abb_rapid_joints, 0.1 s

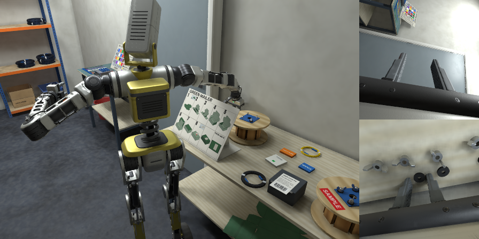R joints 28 73 -53 42 88 -51 39, 313 -724 814, 7 -23 -97, 95 31 0, 30. L joints -52 57 47 120 -26 20 4, 418 394 1128, 91 -41 0, 0 0 100, 50. Torso joints 479. Base. Camera -1119 223 1620, 84 -29 -46, -34 -94 -2
T_ROB_R: MoveAbsJ [27.5,72.6,-52.7,41.9,87.6,-51.4,39.2], vmax, fine, tool0;
T_ROB_R: g_MoveTo 29.9;
T_ROB_L: MoveAbsJ [-52.2,56.9,47.0,119.8,-26.0,20.0,4.5], vmax, fine, tool0;
T_ROB_L: g_MoveTo 49.9;
Set_torso [479.0];
Set_base [0.0,0.0,0.0];

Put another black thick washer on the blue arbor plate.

T_ROB_R: MoveAbsJ [27.6,72.3,-52.7,41.5,87.7,-51.3,38.9], vmax, fine, tool0;
T_ROB_R: g_MoveTo 29.8;
T_ROB_L: MoveAbsJ [-52.2,57.0,47.1,119.8,-26.1,19.9,4.5], vmax, fine, tool0;
Set_base [0.0,-0.1,0.0];
